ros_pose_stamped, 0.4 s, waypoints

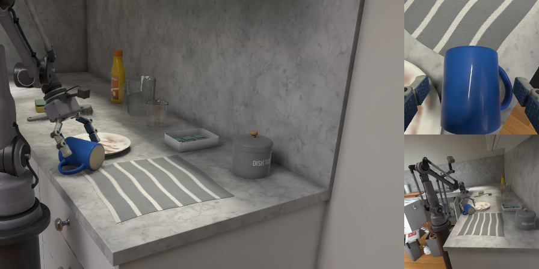R 220 161 54, 29 -44 -85, -84 -55 0, 106. Camera -125 -877 452, 55 78 -30, 83 -56 6
pose: {position: {x: 0.2198, y: 0.1613, z: 0.0542}, orientation: {x: 0.846, y: -0.457, z: 0.242, w: 0.131}}
gripper: {position: 0.1059}

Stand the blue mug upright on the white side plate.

pose: {position: {x: 0.2200, y: 0.1613, z: 0.0378}, orientation: {x: 0.846, y: -0.457, z: 0.241, w: 0.130}}
